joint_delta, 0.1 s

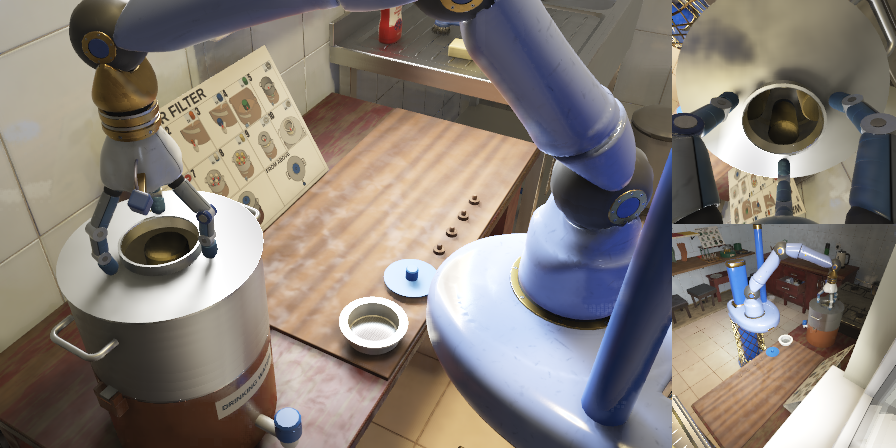R joints -59 32 -18 76 10 73 14, 416 387 317, 0 0 -100, 89 45 0, 114, tips 0 -64 147, 55 32 147, -59 34 146. Torso joints 585. Base. Camera -148 672 805, 54 -57 -62, -73 -68 -1

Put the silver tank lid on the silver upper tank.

R500501500500500500500498t500500500i501500500m503498501 B500500500
